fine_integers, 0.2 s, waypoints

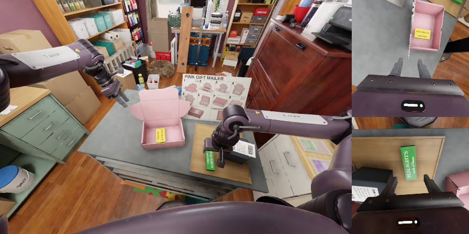R 362 -235 82, 16 -5 -99, 27 96 -1, 72. L 633 181 229, -10 -36 -93, -100 2 10, 40. Base. Head -9 49. Camera 133 -13 646, 65 -10 -75, -15 -99 0
36207,-23467,8218,4077,29495,-425,7242,63315,18145,22931,19778,-19739,2752,4007,0,0,0,-1486,8508

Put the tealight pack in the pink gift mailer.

37076,-23659,4497,4026,29412,-418,7241,63365,18179,22904,19766,-19730,2758,4007,-2,11,1,-1479,8510
